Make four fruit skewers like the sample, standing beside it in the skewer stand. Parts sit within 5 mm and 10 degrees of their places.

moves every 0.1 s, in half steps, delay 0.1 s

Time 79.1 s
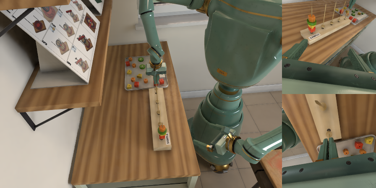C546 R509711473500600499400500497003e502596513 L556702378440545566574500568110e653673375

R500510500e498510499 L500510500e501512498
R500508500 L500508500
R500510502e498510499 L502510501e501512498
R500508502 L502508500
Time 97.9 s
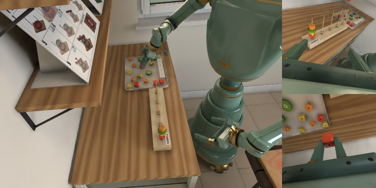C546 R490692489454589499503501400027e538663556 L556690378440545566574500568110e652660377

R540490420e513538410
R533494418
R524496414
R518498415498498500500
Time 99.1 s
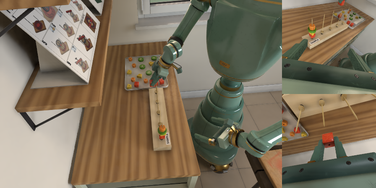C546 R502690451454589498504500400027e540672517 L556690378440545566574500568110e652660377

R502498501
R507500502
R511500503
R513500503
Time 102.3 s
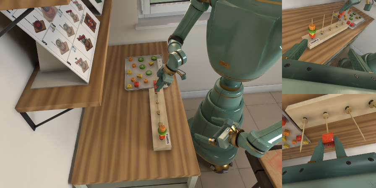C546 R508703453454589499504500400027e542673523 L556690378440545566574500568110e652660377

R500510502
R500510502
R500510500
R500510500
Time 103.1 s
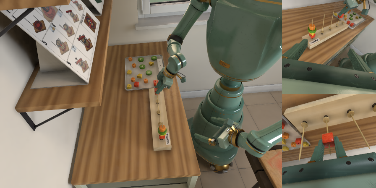C546 R509708453454589499504500400027e541673524 L556690378440545566574500568110e652660377

R500510500
R500510500
R500512500
R500512502
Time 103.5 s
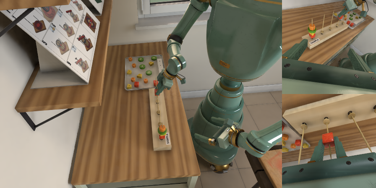C546 R508710453454589499504500400027e540673525 L556690378440545566574500568110e652660377

R500510500
R500510500
R500510502
R500510502
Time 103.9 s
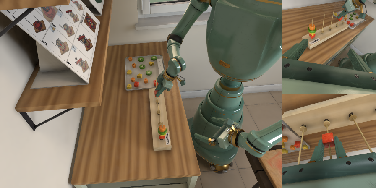C546 R508713453454589499504500400027e540672525 L556690378440545566574500568110e652660377

R502510501
R502510500
R500510500
R498510500
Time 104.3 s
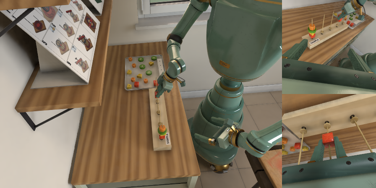C546 R509715453454589499504500400027e540672526 L556690378440545566574500568110e652660377

R500510502
R502510501
R502510500
R500510500
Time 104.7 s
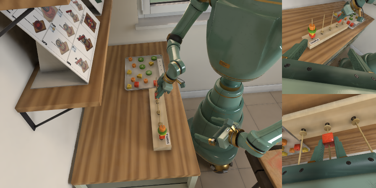C546 R509718453454589499504500400027e540672526 L556690378440545566574500568110e652660377

R500510500
R500510500
R502510500
R502510500
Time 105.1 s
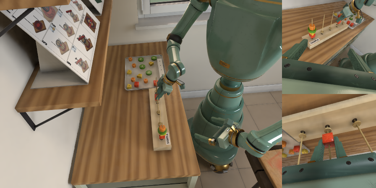C546 R508720453454589499504500400027e540672526 L556690378440545566574500568110e652660377

R500510502
R500510502
R500510500
R500510500
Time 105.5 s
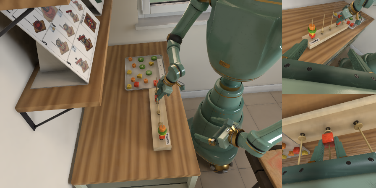C546 R509723453454589499504500400027e540672526 L556690378440545566574500568110e652660377

R500508500
hold
R502504500
R502504500
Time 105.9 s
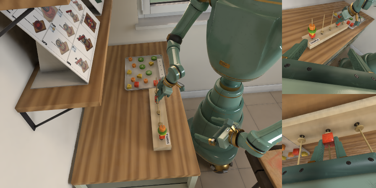C546 R508724453454589499504500400027e540672526 L556690378440545566574500568110e652660377

hold
R500502502
hold
R500500500
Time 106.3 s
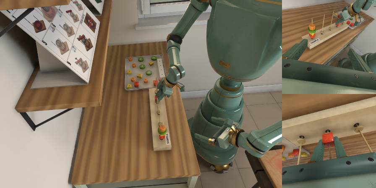C546 R509725453454589498504500400027e540672526 L556690378440545566574500568110e652660377

hold
hold
R500500502
hold
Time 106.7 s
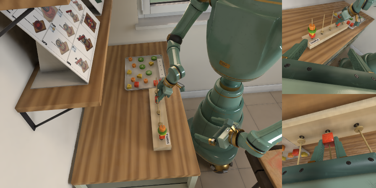C546 R509725453454589498504500400027e540672526 L556690378440545566574500568110e652660377

hold
R500500502500500500515
R499500502500500500513
hold
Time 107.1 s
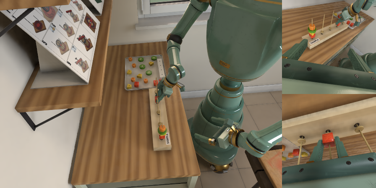C546 R509725453454589498504500400043e540672526 L556690378440545566574500568110e652660377

R500498500
R502496500
R510488500
R521480501
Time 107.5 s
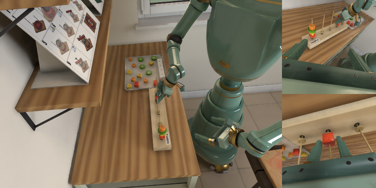C546 R509724453454589498504500400040e540672526 L556690378440545566574500568110e652660377

R529472501
R535468502
R533470500
R529476499
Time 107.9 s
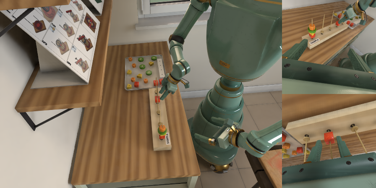C546 R515718453454589498504500400040e543674526 L556690378440545566574500568110e652660377

R516486500
hold
hold
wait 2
R500500516502500500503
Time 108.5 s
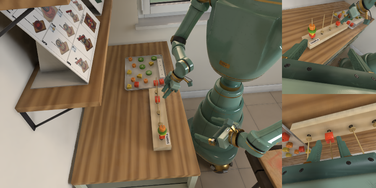C546 R518716453454589498504500400040e546675526 L556690378440545566574500568110e652660377

R497504536
R493506553500498500497
R492506566
R491510579
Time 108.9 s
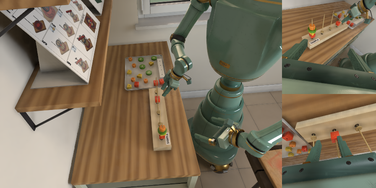C546 R517716460454589499504501400040e545674533 L556690378440545566574500568110e652660377

R491512587500498500500
R492512593
R494510592500498500500
R491514587500498500503
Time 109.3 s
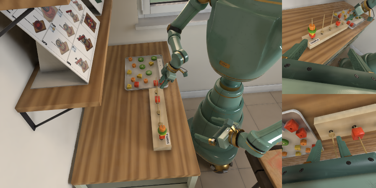C546 R515719478454589498506500400041e542668552 L556690378440545566574500568110e652660377

R485522580
R478532567502498500497
R474538552
R477534539500500500497
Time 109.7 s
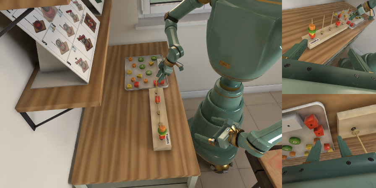C546 R512724495454589497507501400042e538657566 L556690378440545566574500568110e652660377

R482526529500500500497
R491514515500500500500
R497504505
hold
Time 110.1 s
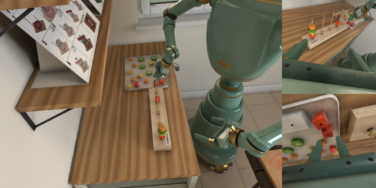C546 R508730501454589497507501400038e537653569 L556690378440545566574500568110e652660377

hold
R502508500
R504520499500500500503
R504524499
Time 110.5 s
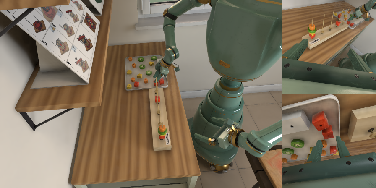C546 R508731501454589497507501400038e538653569 L556690378440545566574500568110e652660377

R504524499500500500497
R502524500
R500522502
R500512500
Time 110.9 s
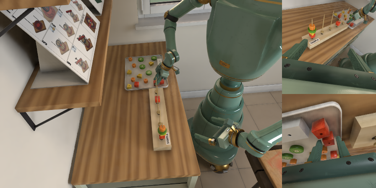C546 R509737501454589497507501400038e539656568 L556690378440545566574500568110e652660377

hold
R502500500
R502500500500500500497
hold
R500498502500500500497
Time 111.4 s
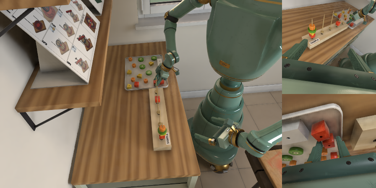C546 R509738501454589497507501400035e539657567 L556690378440545566574500568110e652660377

hold
R500500500500500500497
hold
R500500500500500500497
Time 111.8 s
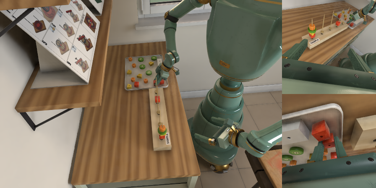C546 R509738501454589497507501400029e539657567 L556690378440545566574500568110e652660377

hold
R500498500500500500497
R500498500500500500497
R500500500498500500497
R500500500498500500497
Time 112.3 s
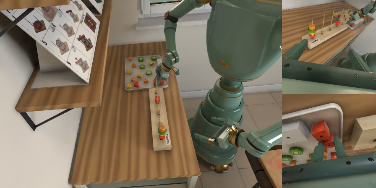C546 R508738501454589497507501400027e539657567 L556690378440545566574500568110e652660377

R502500501500500500497
R502498501500500500497
R500498500500500500497
R500496500500500500497
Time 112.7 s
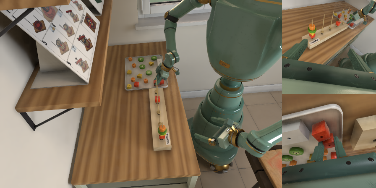C546 R509738501454589497507500400027e539656567 L556690378440545566574500568110e652660377

R500482500500500500497
R500466500500500500497
R500450500500500500497
R501436496500502500497
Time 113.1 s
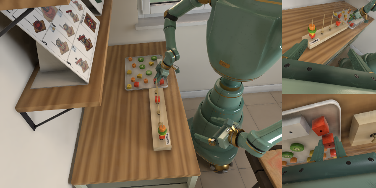C546 R509733501454589497507500400027e539655568 L556690378440545566574500568110e652660377

R501424489500502500497
R502416481500502500497
R504412476502502500497
R507412471502502500497
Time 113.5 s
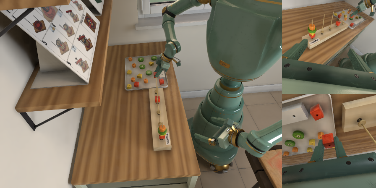C546 R509716498454589497506500400027e536651570 L556690378440545566574500568110e652660377

R507414469500502500497
R506416466500502502497
R506428451500502502497
R506444433500502500497
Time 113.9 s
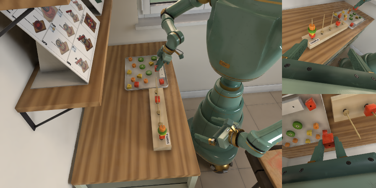C546 R511697491453588498505500400027e533652566 L556690378440545566574500568110e652660377

R504466415500502500497
R502486407500500500497
R505494404500500500497
R508494407
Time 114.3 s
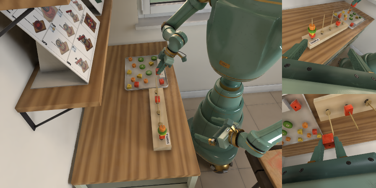C546 R512692473454589498504500400027e533664546 L556690378440545566574500568110e652660377

R506494406500502500497
R503494404500502500497
R504496406498500500497
R505496412
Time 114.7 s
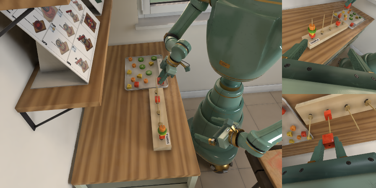C546 R513691452454589500503501400027e535669522 L556690378440545566574500568110e652660377

R505498420
R503500429
R502502442
R502502456
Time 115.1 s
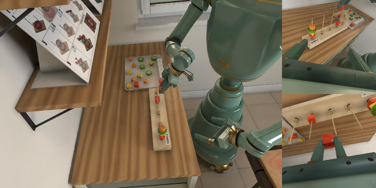C546 R513690435454589499503501400027e535666505 L556690378440545566574500568110e652660377

R501502477
hold
hold
hold
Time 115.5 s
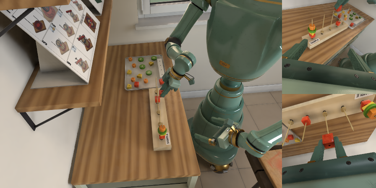C546 R514691431454589499503500400027e534664500 L556690378440545566574500568110e652660377

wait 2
R496498501
R492500502
R490500502
R490500500
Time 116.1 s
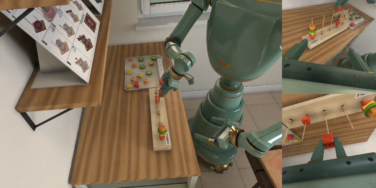C546 R513691431454589499503500400027e534664501 L556690378440545566574500568110e652660377

R488500501
R488500501
R490500500
R490502500
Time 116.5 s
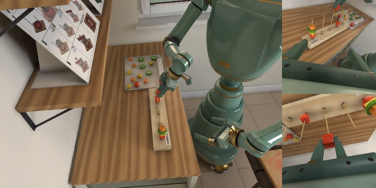C546 R510691431454589499503500400027e532663501 L556690378440545566574500568110e652660377

R490502500
R490504500
R492506500
R496506501
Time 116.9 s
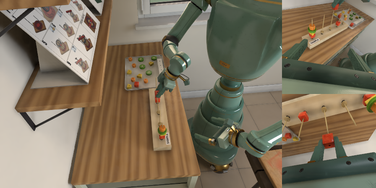C546 R508692431454589499503500400027e531662502 L556690378440545566574500568110e652660377

R500506500
R500508500
R500508500
R500508500
